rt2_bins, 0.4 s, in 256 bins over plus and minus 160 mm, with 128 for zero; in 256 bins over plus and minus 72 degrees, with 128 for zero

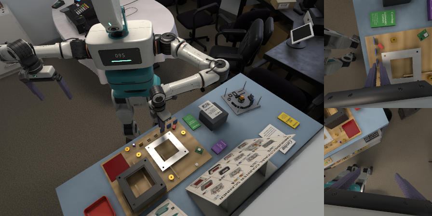R 330 -305 306, 0 0 -100, -1 -100 0, 128. L 367 183 72, 0 0 -100, 82 58 0, 11. Base. Camera 929 248 930, -62 -6 -78, 0 100 -7

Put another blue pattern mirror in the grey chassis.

0 128 128 128 128 128 128 0 126 129 111 127 128 129 230 128 128 128
